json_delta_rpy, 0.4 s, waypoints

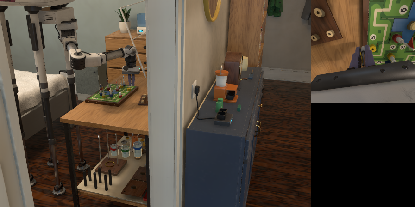R 669 33 57, 1 0 -100, -97 -24 -1, 11. Base. Camera 1566 -1974 820, -32 87 -38, 94 34 -1

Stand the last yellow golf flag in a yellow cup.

{"arm": {"position": {"x": -27.7, "y": 13.3, "z": -4.3}, "rotation": {"roll": 0.2, "pitch": 0.3, "yaw": 0.3}, "grip": 0.08}, "base": {"forward": 0.3, "left": 0.0, "turn_left": 0.0}}
